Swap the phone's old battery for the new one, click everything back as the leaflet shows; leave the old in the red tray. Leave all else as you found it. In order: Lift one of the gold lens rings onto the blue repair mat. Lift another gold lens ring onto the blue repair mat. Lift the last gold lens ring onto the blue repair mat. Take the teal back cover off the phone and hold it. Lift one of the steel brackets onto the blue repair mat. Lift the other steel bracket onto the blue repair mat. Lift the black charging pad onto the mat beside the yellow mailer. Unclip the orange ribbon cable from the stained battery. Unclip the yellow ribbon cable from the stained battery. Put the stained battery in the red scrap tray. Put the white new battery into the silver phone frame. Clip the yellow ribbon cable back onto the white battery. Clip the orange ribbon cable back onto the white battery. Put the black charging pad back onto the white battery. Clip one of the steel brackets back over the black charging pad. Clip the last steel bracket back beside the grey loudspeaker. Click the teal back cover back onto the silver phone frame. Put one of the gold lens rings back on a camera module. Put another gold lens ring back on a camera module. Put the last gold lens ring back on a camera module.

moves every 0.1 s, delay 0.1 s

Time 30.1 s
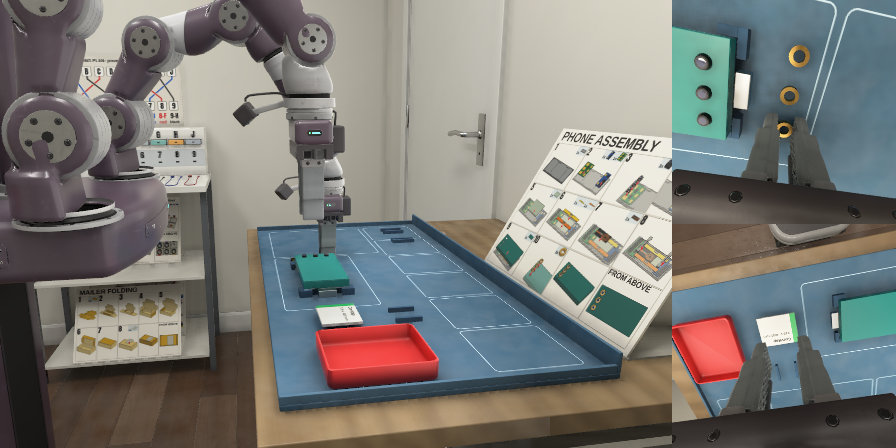C513 R490543435500600500483500599028e438440424 L494581511500600500483500599015e454466511

L499499500500500500515
L499499500500500500510
hold
hold
hold
hold
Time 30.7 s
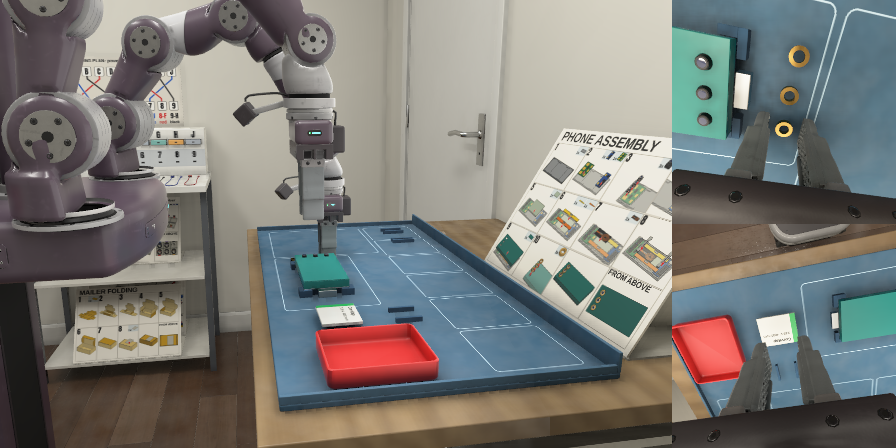C513 R490543435500600500483500599028e438440424 L494581511500600500483500599028e453466511

hold
hold
L499488500
L499476499
L500470499
L500472500500501500509
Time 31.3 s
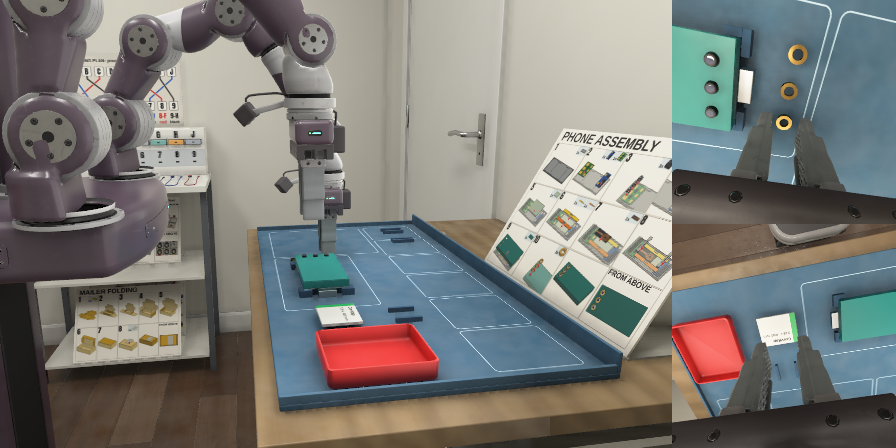C513 R490543435500600500483500599028e438440424 L494574511500600500483500599025e450461511

L500481498500508500500
L499490495500515500509
L499495493500519501500
L499495491500519501508
L498495489500519500500
